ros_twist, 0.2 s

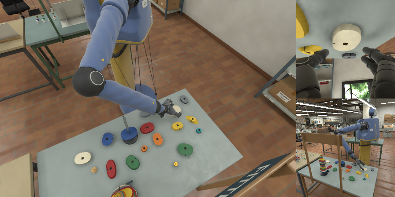R 507 -451 57, 35 59 -73, -80 59 9, 99, tips 0 -62 177, 15 60 178, -15 60 178. Base. Camera 476 -1096 1076, -16 55 -82, 96 27 -1

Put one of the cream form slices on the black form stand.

twist: {linear: {x: 0.001, y: -0.003, z: 0.000}, angular: {x: -0.01, y: 0.03, z: 1.27}}
gripper: {position: 0.099}
thumb: {thumb_x: 0.000, thumb_y: 0.000, thumb_z: 0.000}
index: {index_x: 0.000, index_y: 0.000, index_z: 0.000}
middle: {middle_x: 0.000, middle_y: 0.000, middle_z: 0.000}
cmd_vel: {linear: {x: 0.000, y: 0.000}, angular: {z: 0.00}}
